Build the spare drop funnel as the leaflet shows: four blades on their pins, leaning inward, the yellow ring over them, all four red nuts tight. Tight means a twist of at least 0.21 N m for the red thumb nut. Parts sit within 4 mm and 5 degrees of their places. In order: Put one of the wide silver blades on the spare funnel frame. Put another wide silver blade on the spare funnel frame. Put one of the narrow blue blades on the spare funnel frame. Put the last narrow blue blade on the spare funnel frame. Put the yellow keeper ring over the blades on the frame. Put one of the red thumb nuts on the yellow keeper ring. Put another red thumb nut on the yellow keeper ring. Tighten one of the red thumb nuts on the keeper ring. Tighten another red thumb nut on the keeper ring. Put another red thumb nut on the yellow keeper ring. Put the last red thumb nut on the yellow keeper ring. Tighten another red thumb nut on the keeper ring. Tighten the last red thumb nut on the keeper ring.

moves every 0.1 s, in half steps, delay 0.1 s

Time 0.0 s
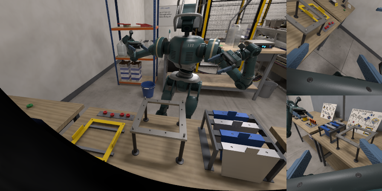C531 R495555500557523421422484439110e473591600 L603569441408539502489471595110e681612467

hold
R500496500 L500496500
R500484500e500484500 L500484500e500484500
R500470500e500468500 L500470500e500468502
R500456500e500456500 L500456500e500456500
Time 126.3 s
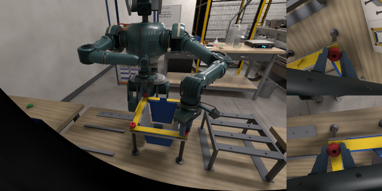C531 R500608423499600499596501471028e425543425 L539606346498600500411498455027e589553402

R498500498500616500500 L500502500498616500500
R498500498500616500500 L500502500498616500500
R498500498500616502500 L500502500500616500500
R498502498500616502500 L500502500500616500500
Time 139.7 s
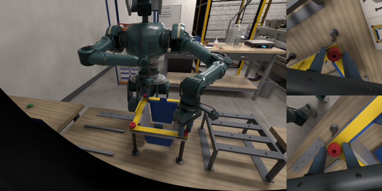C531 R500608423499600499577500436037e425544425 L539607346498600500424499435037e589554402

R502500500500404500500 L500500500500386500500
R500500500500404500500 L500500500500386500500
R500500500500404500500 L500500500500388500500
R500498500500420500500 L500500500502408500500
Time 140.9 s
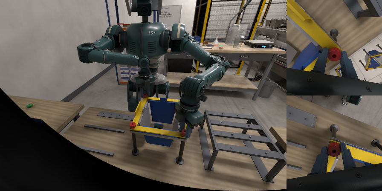C531 R500608423499600499593501536028e425540425 L539607345498600500537500407027e588557403

R500500500500500500494
R500500500500518500500 L500500502502522500500
R500500500500556500500 L500500502502566500500
R500500500500586500500 L500500502500600500500
R500500500502596500500 L500500502500614500500
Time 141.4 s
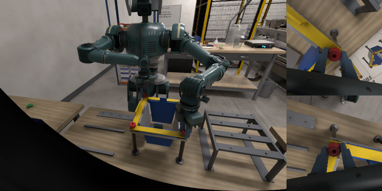C531 R500608423499600499598501519028e425541425 L539607346498600500517500401027e588557403

R500500500502598500500 L500500500500616500500
R500500500500598500500 L500500500500616500500
R500500500500598502500 L500500500500616500500
R500500500500598500500 L500500500500616500500
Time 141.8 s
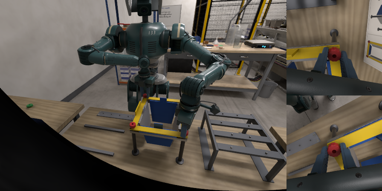C531 R500608423499600499583500444028e425544425 L539607346498600500431499427027e589554403

R500500500500598500500 L500500500500616500500
R500500500500598500500 L500500500500616498500
R500500500500598500500 L500500498500616498500
R500500500500598500500 L500500498500616500500
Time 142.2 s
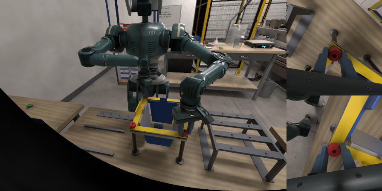C531 R500608423499600499535500406028e425546426 L539607346498600500400498492027e589553402

R500502498500600500500 L500500498500616500500
R500502498500600500500 L498500498498616500500
R500502498500598500500 L498500500498616500500
R500502498500598500500 L498500500500616500500
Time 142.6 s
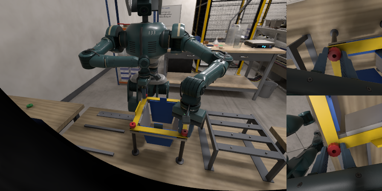C531 R500608423499600499465499406028e425549426 L539607346498600500427499569027e590552402

R498502498500598500500 L498500500500616500500
R498502498500598500500 L498500500500616500500
R498502498500598500500 L498502500500616500500
R498502498500600500500 L498502500500618500500
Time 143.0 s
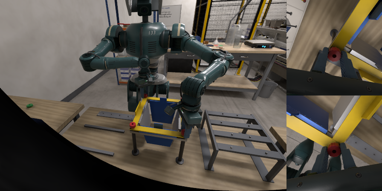C531 R501608423499600499409499459028e425554427 L539607346498600500512500599027e590550402

R498502498500600500500 L498502502500618500500
R496502498500600500500 L498502502500616500500
R496502498500600500500 L498502502500618500500
R496502500500600500500 L500502500500618500500
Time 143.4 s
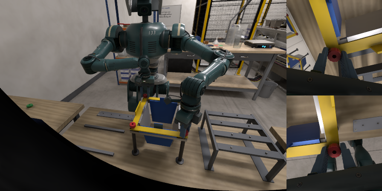C531 R501608423500600499402500520028e425557428 L539607346498600500575502566029e590549402

R496502500500584502500 L500500500498596500500
R498502502502546500500 L500500500498554500494
hold
hold
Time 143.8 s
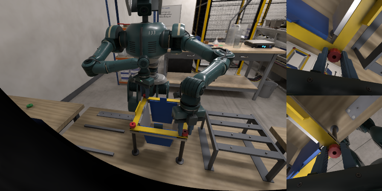C531 R500608422500600499426500568028e425561430 L539607346498600500600502508028e590548402

hold
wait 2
L500500498500522500500
L500500498500538500500
L500500500500532500500
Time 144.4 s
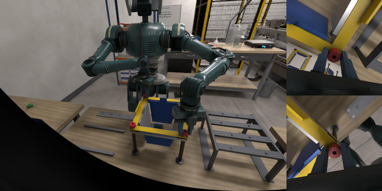C531 R500608422500600499427500568027e425561430 L539607346498600500600502502028e590548402

hold
hold
hold
L500500502502522500500
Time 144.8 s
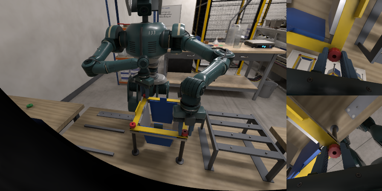C531 R500608422500600499427500568027e425561430 L539607345498600500599502488027e590548402

L500500502502540500500
L500500500500532500500
hold
hold
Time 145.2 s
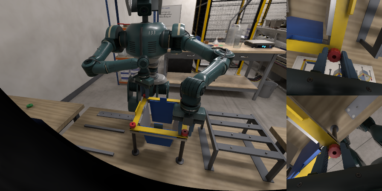C531 R500608422500600499427500568027e425561430 L539607346498600500596502471028e590548401

R500500500500500500500
L500500500500502500500
hold
hold
R500500500500500500517 L500500500500502500516
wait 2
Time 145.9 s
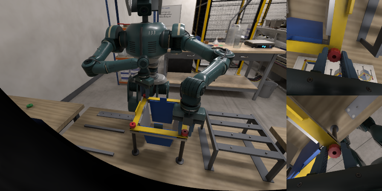C531 R500608422500600499427500568039e425561430 L539607346498600500595502470037e590548401

hold
hold
hold
R500478502 L500476500
R498452502 L500448500
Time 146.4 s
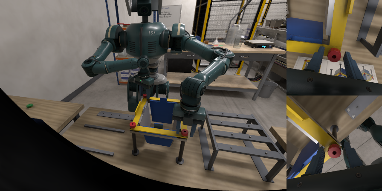C531 R500608422500600500427500569044e425561430 L539607346498600500595502469044e590548401

R494428502e494442484 L508424502
R484418504e484412482 L520416504
R462422508e464410494 L544420508
R442434513 L566436513
